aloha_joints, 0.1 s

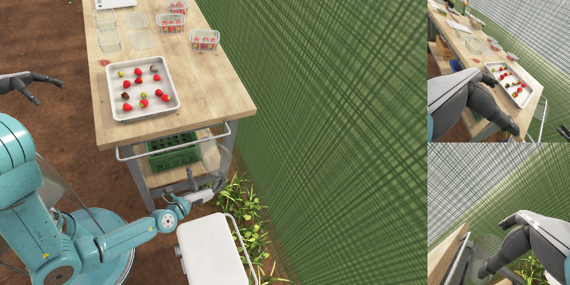R joints -19 9 26 86 -38 14 142, 387 -457 815, 92 35 -19, 33 -94 -12, 96, tips 15 -12 123, 22 104 125, 4 106 126. L joints -21 33 -13 144 29 -41 80, 329 95 990, 17 -91 -37, -95 -25 20, 96, tips 15 12 123, 21 -106 124, 4 -106 125. Torso joints 359. Camera 0 -639 1611, 53 22 -82, 44 -90 5
[-0.374, 0.581, -0.229, 2.508, 0.502, -0.719, 1.398, 1.00, 0.015, 0.012, 0.123, 0.021, -0.106, 0.124, 0.004, -0.106, 0.125, -0.326, 0.150, 0.461, 1.502, -0.659, 0.244, 2.475, 1.00, 0.015, -0.012, 0.123, 0.022, 0.104, 0.125, 0.004, 0.106, 0.126, 0.359]

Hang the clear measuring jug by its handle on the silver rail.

[-0.374, 0.581, -0.228, 2.508, 0.501, -0.720, 1.398, 1.00, 0.015, 0.012, 0.123, 0.021, -0.106, 0.124, 0.004, -0.106, 0.125, -0.368, 0.168, 0.474, 1.530, -0.639, 0.252, 2.493, 1.00, 0.015, -0.012, 0.123, 0.021, 0.106, 0.125, 0.004, 0.107, 0.125, 0.359]
